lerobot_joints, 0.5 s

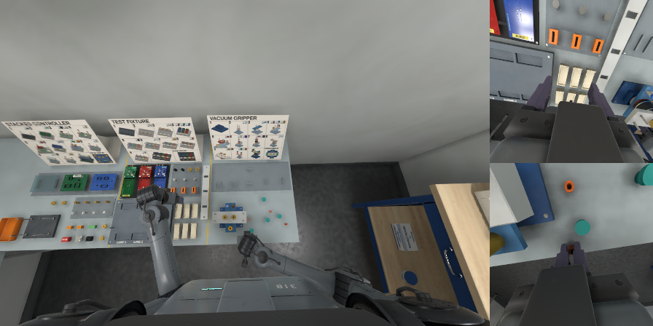R joints -11 17 -70 90 13 -70 59, 101 -10 30, 0 0 -100, 0 -100 0, 12. L joints -18 -7 21 111 -1 -91 -21, 299 349 155, 0 0 -100, 0 -100 0, 71. Torso joints 726. Base. Camera 212 -2 980, 31 -1 -95, -3 -100 0
{"right_j1.pos": -10.8, "right_j2.pos": 17.2, "right_j3.pos": -70.1, "right_j4.pos": 90.0, "right_j5.pos": 12.8, "right_j6.pos": -69.6, "right_j7.pos": 58.9, "right_grip.pos": 13, "left_j1.pos": -18.1, "left_j2.pos": -7.4, "left_j3.pos": 21.0, "left_j4.pos": 110.5, "left_j5.pos": -0.8, "left_j6.pos": -90.9, "left_j7.pos": -21.4, "left_grip.pos": 75, "t1.pos": 725.8, "forward.pos": 0.0, "left.pos": 0.0, "turn_left.pos": 0.0}

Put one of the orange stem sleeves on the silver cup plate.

{"right_j1.pos": -8.3, "right_j2.pos": 21.1, "right_j3.pos": -72.1, "right_j4.pos": 106.9, "right_j5.pos": 16.1, "right_j6.pos": -84.0, "right_j7.pos": 57.4, "right_grip.pos": 0, "left_j1.pos": -18.1, "left_j2.pos": -7.4, "left_j3.pos": 21.0, "left_j4.pos": 110.5, "left_j5.pos": -0.8, "left_j6.pos": -91.0, "left_j7.pos": -21.4, "left_grip.pos": 75, "t1.pos": 725.7, "forward.pos": 0.1, "left.pos": -0.1, "turn_left.pos": 0.0}
